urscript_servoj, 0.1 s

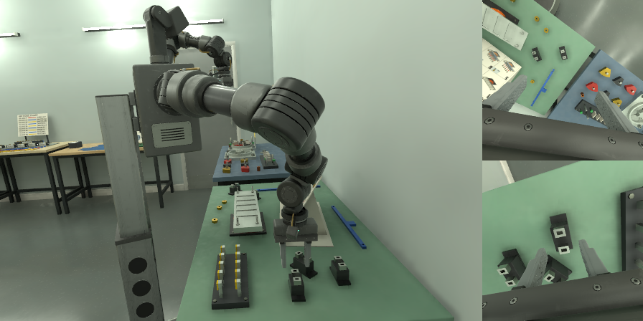R joints 72 73 -115 119 -54 -24 -119, 302 -449 95, 0 0 -100, -93 37 0, 52. L joints -13 141 21 120 -60 41 148, 401 400 522, 0 0 -100, 0 100 0, 110. Torso joints 881. Base. Camera -49 -1048 552, 33 92 -23, 94 -35 -6
servoj([1.2534, 1.2759, -2.0005, 2.0844, -0.9451, -0.4159, -2.0709]) # right
rq_move(135) # right
servoj([-0.2262, 2.4652, 0.3665, 2.0952, -1.0503, 0.7242, 2.5750]) # left
rq_move(0) # left
set_torso([0.881])
set_base([0.000, 0.000, 0.0000])

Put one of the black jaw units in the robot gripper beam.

servoj([1.2251, 1.2617, -2.0043, 2.0572, -0.9101, -0.4238, -2.0914]) # right
servoj([-0.2236, 2.4632, 0.3654, 2.0972, -1.0511, 0.7237, 2.5746]) # left
set_base([0.000, 0.000, -0.0004])
